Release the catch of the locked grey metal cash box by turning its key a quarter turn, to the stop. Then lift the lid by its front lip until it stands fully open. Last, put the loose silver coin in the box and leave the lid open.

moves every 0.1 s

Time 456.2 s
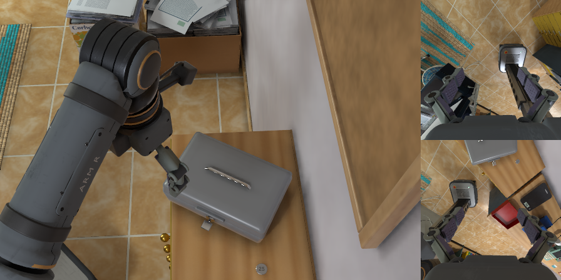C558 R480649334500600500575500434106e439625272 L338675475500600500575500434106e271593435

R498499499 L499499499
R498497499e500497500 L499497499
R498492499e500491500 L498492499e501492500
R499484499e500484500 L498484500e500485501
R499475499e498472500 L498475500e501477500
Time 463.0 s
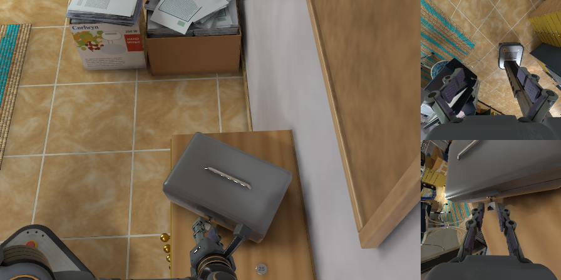C558 R498743346487564576573557463028e435665296 L338645475500600500575500434106e271563435

R498503505
hold
hold
R499499500500500500472
hold
hold
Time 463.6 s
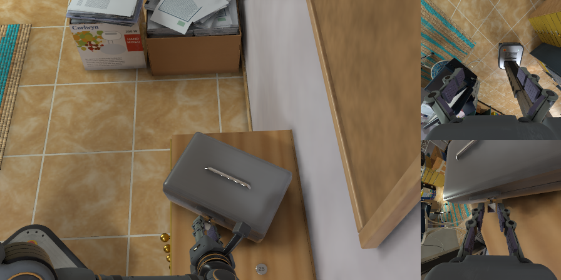C558 R498744347487564576573557463027e435666297 L338645475500600500575500434106e271563435

hold
hold
hold
R498498500500500500500
hold
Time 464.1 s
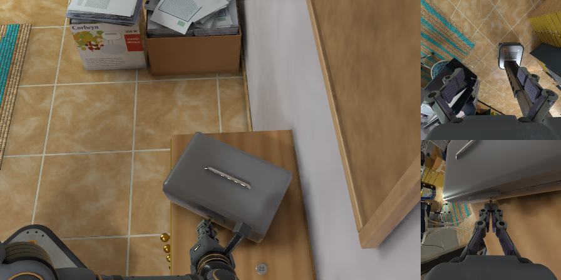C558 R498744346487564575573557463002e435666297 L338645475500600500575500434106e271563435

R498498499499500499500
R498498499497500495500
R498498499495500490500
R498498498493500486500
R497498497492500483500
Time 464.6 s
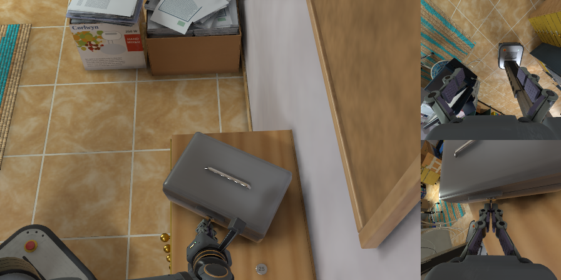C558 R498744347494569572578548460002e432665290 L338645475500600500575500434106e271563435

R496498496491500482500
R495498494491500481500
R494498492490499482500
R493498491490499482500
R493498492490499483500
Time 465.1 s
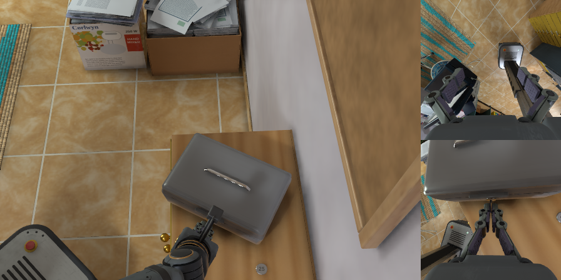C558 R497743346514577562587520455002e427659276 L338645475500600500575500434106e271563435

R494498493491499483500
R495498495493499486500
R496498497495499489500
R497498498497500493500
hold
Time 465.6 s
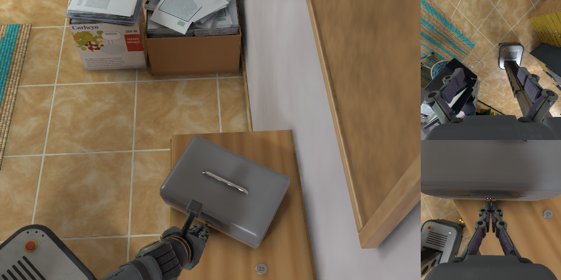C558 R496743344530579554589498454002e425655271 L338645475500600500575500434106e271563435

R498498499499499498500
hold
hold
R498498499500500500500
hold
hold
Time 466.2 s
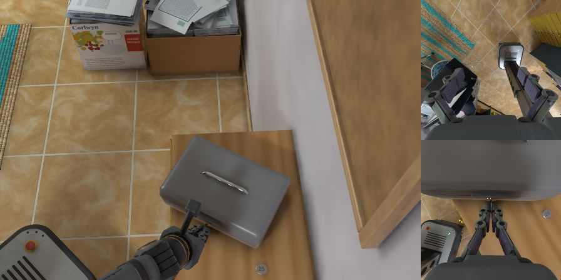C558 R496743344530579554588498453002e424655271 L338645475500600500575500434106e271563435

hold
R499498499500500499514
R499498499500499499510
hold
R499499500
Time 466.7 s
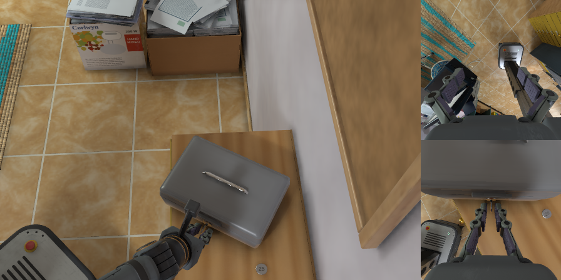C558 R496743344530578554589497454016e424655271 L338645475500600500575500434106e271563435

R499499500500500500537
R498493495499500500500
R495485489
R495479486504507507500
R495477487511516517500
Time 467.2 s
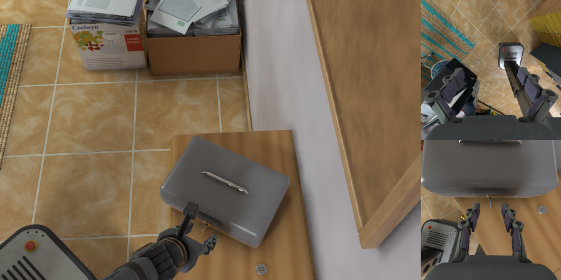C558 R495739341530579554587501451052e428647268 L338645475500600500575500434106e272563435

R500480491517526528500
R504484494520532534500
R508488498522535538500
R509489501523536538500
R510490502524537539500
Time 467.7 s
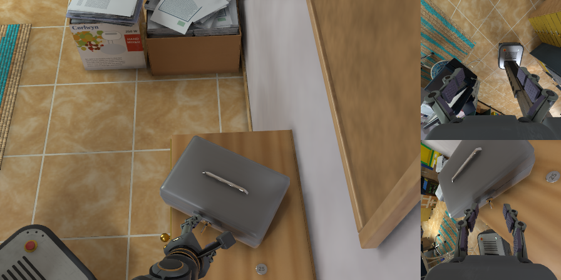C558 R497733339519573565542554427053e433640268 L338645475500600500575500434106e271563435

R510491503524537538500
R512494507523536537500
R514496512521533535500
R513501517515525526500
R509505520509514514500
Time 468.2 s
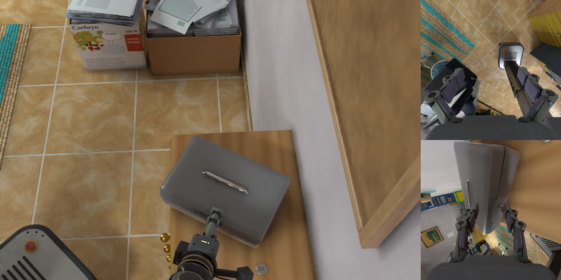C558 R503732344519561577475578443053e429652272 L338645475500600500575500434106e271563435

R505507518
R502506515
R501501509
R499495504
R500486500
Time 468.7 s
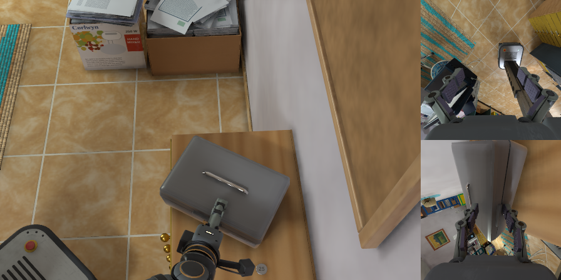C558 R504733349520560577472579445053e428658277 L338645475500600500575500434106e271563435

R500478500
R501468502
R502459505499500500488
R504456511498500501500
R506456516497500502500
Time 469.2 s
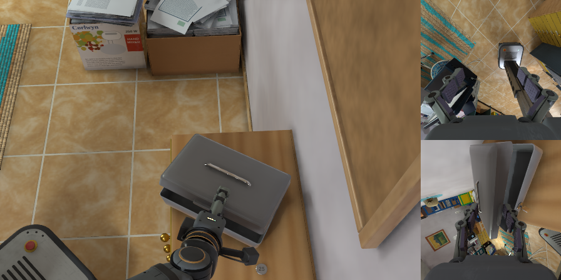C558 R505719350520562576472578444052e434644271 L338645475500600500575500434106e271563435

R509458523495500503500
R512458529493499504500
R516460534492499504500
R518463536491500505488
R520469537491501504500
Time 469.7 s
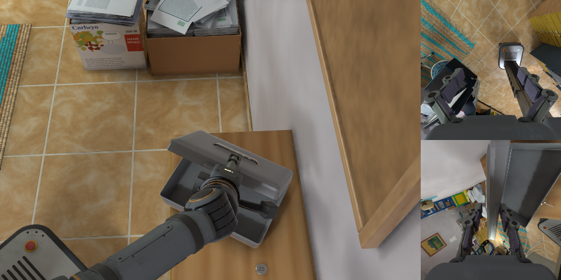C558 R511703363514571569467569435032e440640275 L338645475500600500575500434106e272563435

R521475538490501504500
R522481541491501504500
R523486546492501504500
R524492549494501503500
R523500551496500502500
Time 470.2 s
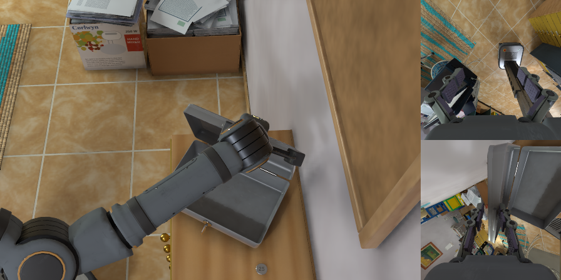C558 R522697381511579560463559428030e444658303 L338645475500600500575500434106e271563435

R519505546497500501500
R515508539
R511507530
R508507522
R504505514
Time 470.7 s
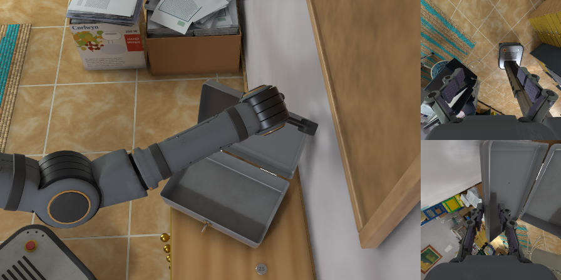C558 R528700396510581558462557427030e448656327 L338645475500600500575500434106e271563435

hold
hold
hold
hold
R499499499
R499496496500500500512
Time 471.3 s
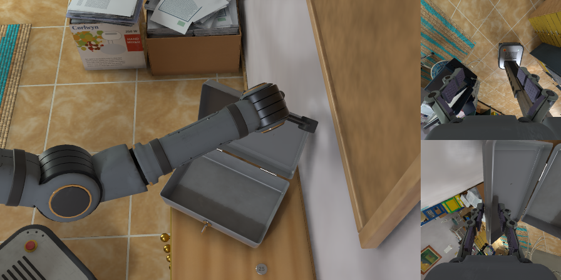C558 R529700397510581558462557427030e449655330 L338645475500600500575500434106e271563435

R498487484
R496479470498501500500
R494478454492503499500
R494486443486506499500
R494499436481508499500
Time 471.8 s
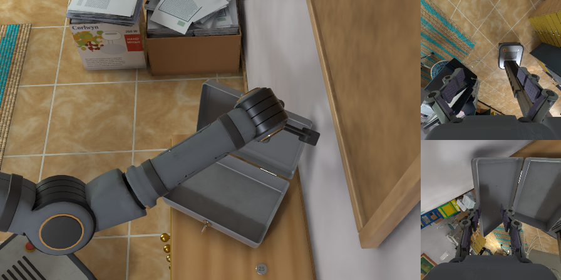C558 R527694382514586549460550424042e448657318 L338645475500600500575500434106e271563435

R495511433479508499500
R495522432478508499500
R497529433479508499500
R498535436480508499500
R499539439480508499500
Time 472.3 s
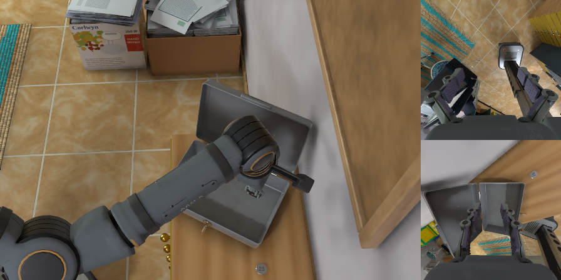C558 R527705354520596520451527417042e445657303 L338645475500600500575500434106e271563435

R499544443481508499500
R499548446480508499500
R499553451480508499500
R500554457481508499500
R501554466485506499500
